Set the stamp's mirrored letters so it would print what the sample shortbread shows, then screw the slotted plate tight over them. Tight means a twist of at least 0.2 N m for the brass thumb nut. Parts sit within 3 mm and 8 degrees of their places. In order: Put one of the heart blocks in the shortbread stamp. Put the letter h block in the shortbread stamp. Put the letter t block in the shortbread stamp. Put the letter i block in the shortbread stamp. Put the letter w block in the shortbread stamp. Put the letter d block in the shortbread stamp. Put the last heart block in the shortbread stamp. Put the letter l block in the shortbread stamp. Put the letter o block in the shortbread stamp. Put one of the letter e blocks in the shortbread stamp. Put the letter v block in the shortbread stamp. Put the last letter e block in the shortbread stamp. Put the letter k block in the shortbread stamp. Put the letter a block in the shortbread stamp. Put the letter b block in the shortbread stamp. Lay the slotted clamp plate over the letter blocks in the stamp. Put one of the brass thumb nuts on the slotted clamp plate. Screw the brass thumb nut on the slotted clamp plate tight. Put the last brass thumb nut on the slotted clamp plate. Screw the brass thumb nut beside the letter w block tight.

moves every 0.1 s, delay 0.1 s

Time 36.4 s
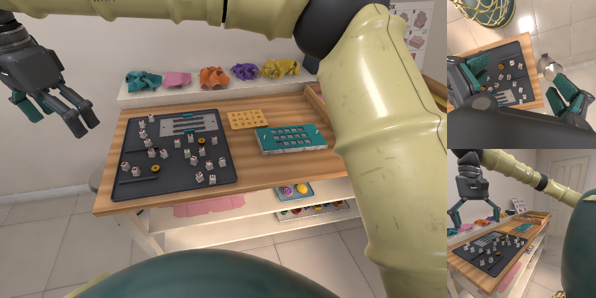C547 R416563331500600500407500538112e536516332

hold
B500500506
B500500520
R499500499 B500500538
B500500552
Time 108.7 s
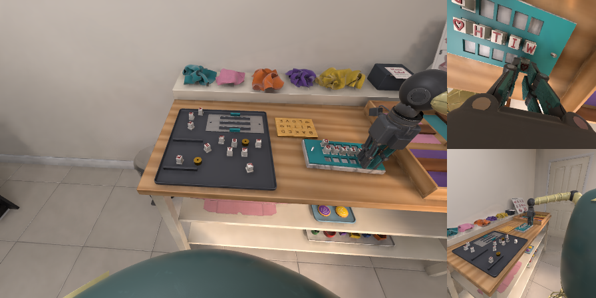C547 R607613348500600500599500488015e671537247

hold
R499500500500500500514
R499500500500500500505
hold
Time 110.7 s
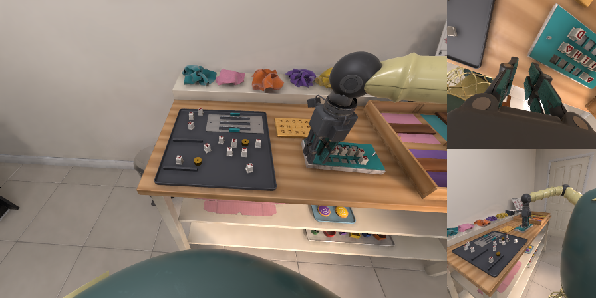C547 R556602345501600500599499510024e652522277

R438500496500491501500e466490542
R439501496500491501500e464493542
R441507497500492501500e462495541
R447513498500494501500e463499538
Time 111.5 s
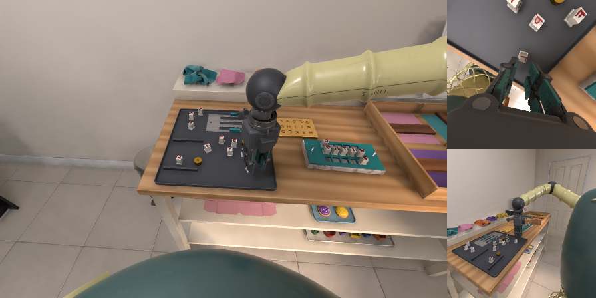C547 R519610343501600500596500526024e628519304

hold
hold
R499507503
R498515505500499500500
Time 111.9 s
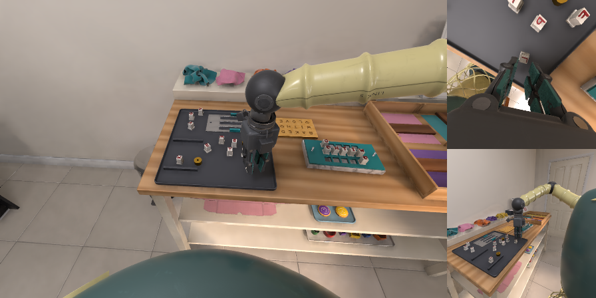C547 R519611344500600500596500526024e628520305

R498517504
R500513502
R500507500
R500502499500500500486
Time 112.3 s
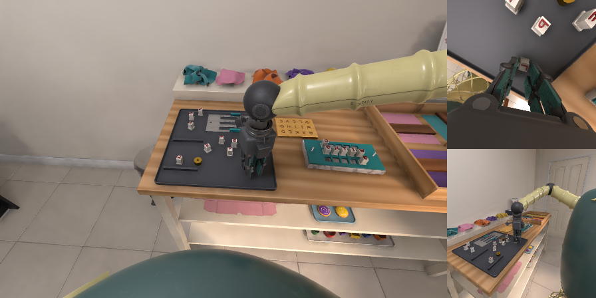C547 R519617345500600500596500527024e627522307

hold
hold
hold
hold
hold
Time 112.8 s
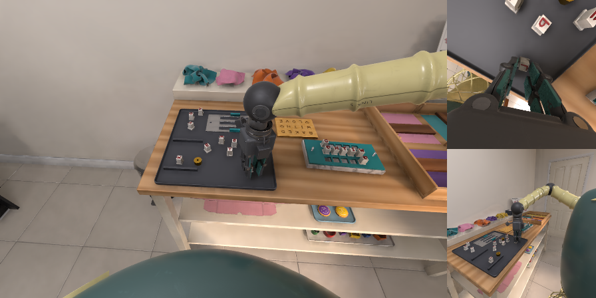C547 R519617344500600500596500527015e627522307

hold
hold
R499498500500500500494
R499490500
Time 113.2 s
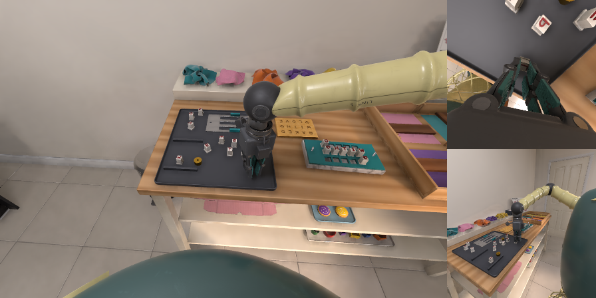C547 R519616344500600500596500527015e627522307

R501480500
R509467501500503500500
R519459502500508500500e516485475
R533468503500519500500e524488469
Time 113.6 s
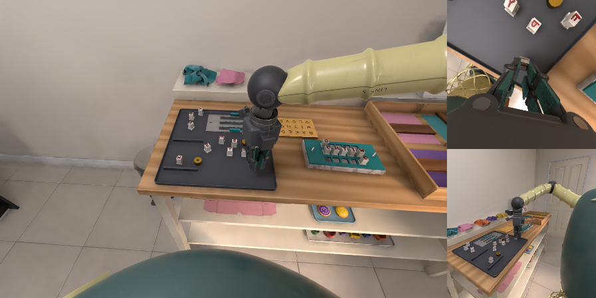C547 R523604345500600500598500522015e631516300

R545484505500530500500e528492465
R547495506500536500500e526494466
R545499506500537499500e522495469
R544500505500537499500
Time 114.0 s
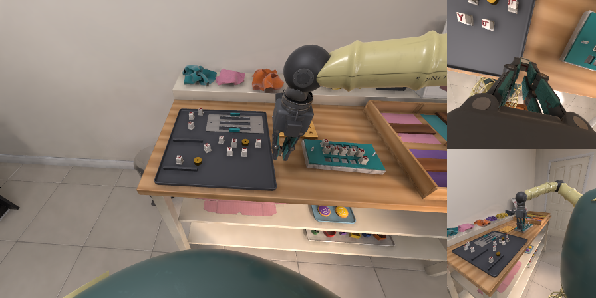C547 R542600347499600500596501472015e642514286

R544500505500538499500
R544500505500538500500
R543499505500537500500
R543499505499537499500e514500475
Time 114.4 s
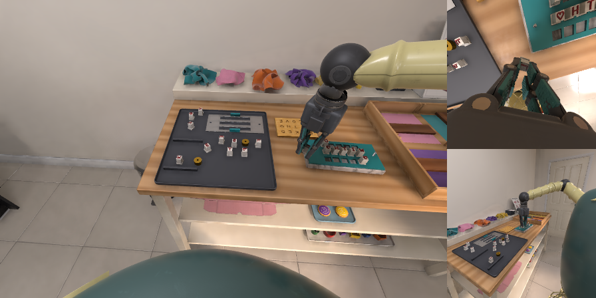C547 R561600349499600500566501425015e650512272

R543500505499537499500
R544500505500537499500
R545500505500536499500
R549503506500533499500
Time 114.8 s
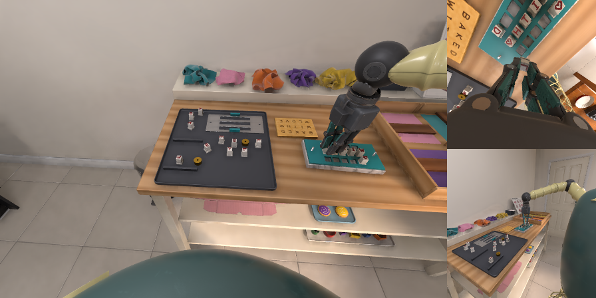C547 R581600351499600500515500401015e655513261

R550508507500527499500e514509479
R537517505500516499500
R520524502500506499500
R507521501
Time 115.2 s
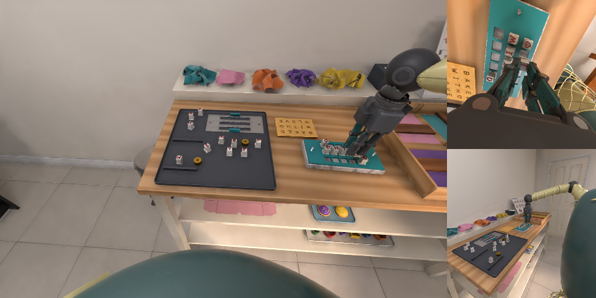C547 R598608353500600499488499401015e660517256

R501514500
R499507500
hold
hold
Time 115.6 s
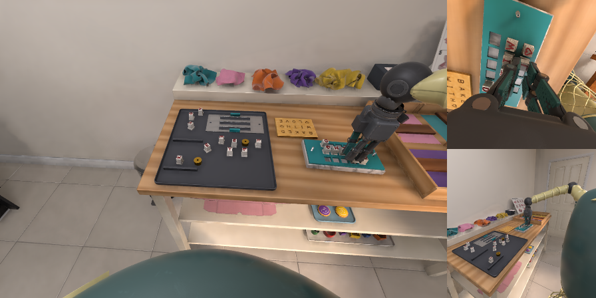C547 R598611353500600500488500401015e660518256

hold
R499501500
R499503500
R499504499
R499503499
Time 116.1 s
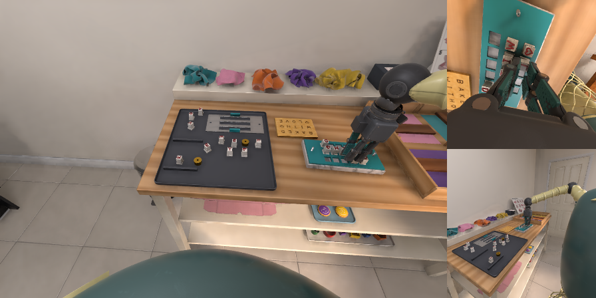C547 R597612353500600500488500401015e660519257

R500504500
R500504500
R499503500
R499501500
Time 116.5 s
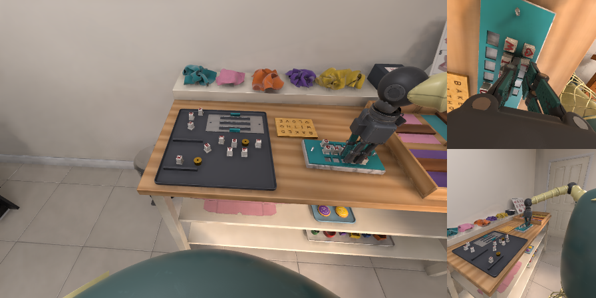C547 R597613353500600500488500401015e660519257

hold
hold
R499501499
R499501498
hold
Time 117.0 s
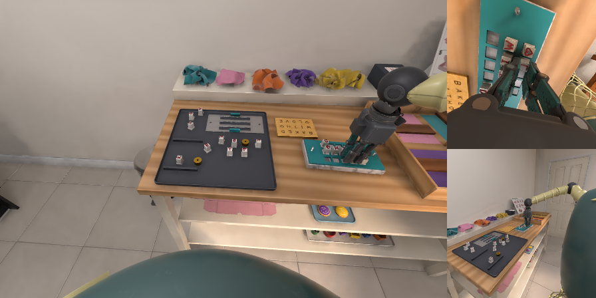C547 R597613353500600500489500401015e660519257

R500501498500501500514
R500501499500501500505
hold
hold
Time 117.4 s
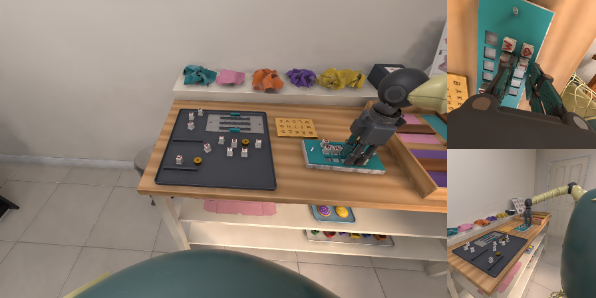C547 R597613352500600501488501401020e661519257

R499498500
R499493500
R499487500
R499482500
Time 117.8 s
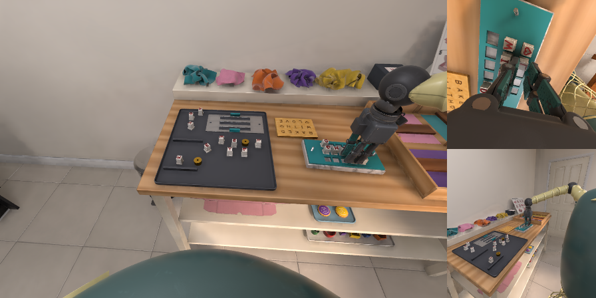C547 R597610352500600500488501401020e660518256

R497481501
R486482506499499500500e494493507
R472485512499498500500
R458492518500494500500
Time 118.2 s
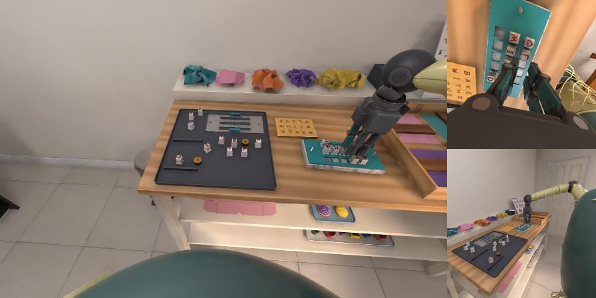C547 R591603355500600500489500401020e657514259

R447496522500489500503
R442499524500484500500e471494548
R441500525500479500500e470499548
R443501525500476501500e469501546
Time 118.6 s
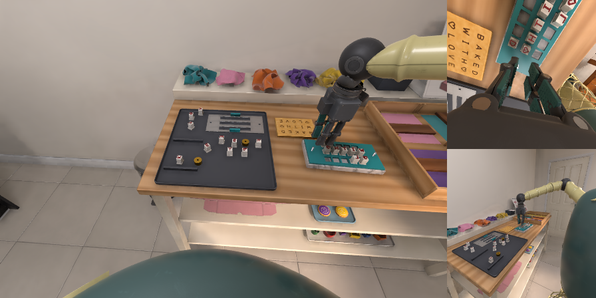C547 R568602365501600499512499401023e644511279

R443501524501475501500e468503545
R443500524501475501500e467505543
R442501524500474501500e464507543
R442501525500474500500e462509542
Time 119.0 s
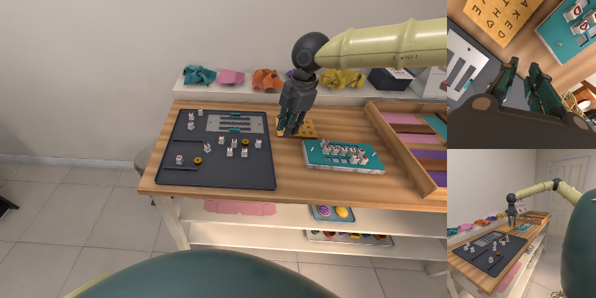C547 R543602376500600499548499413023e629512299

R442500525501475500500
R442500524501475501500
R443500524501474501500
R442501525501474501500
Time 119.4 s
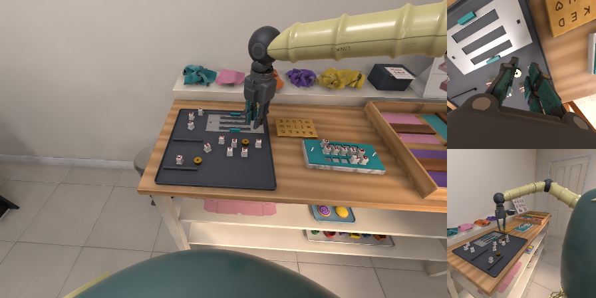C547 R518602386500600499578499437023e610517316

R441501525501475501500
R442501525501475500500
R443500525501474500500
R443500525501476500500
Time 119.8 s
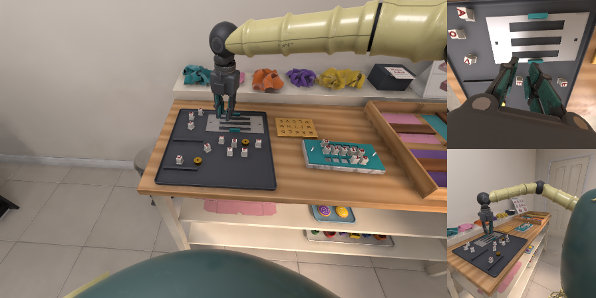C547 R492602397501600499596499471023e589523329

R443501526501479501500
R445506524501484501500
R451512521501489500500
R467518514501494500500
